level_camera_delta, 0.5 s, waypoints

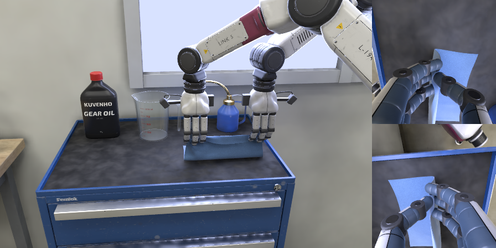R 216 405 820, 0 100 0, 9 0 -100, 0, tips 0 -10 144, 23 -4 145, 0 8 147, -23 1 145. L 24 404 801, 0 100 0, -9 0 100, 0, tips 0 8 144, 23 3 145, 0 -9 148, -23 -1 145. Camera 1440, 0 41 91, 100 0 0

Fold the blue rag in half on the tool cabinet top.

R494538552500497500499t500505497i500500500m500493498r500500500 L496538547501496501500t500494497i500500500m500508497r500501500
